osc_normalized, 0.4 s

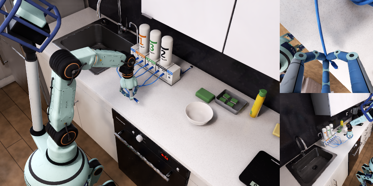R 376 18 978, 1 -10 -99, 61 -79 9, 4, tips 0 -9 133, 9 6 134, -10 4 133. Base. Camera -201 -886 2080, 41 58 -71, 81 -58 0

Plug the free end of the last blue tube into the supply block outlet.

[0.139, -0.071, 0.043, -0.017, -0.008, 0.391, 1.00, 0.000, 0.000, 0.000, 0.000, 0.000, 0.000, 0.000, 0.000, 0.000, 0.000, 0.000, 0.000]
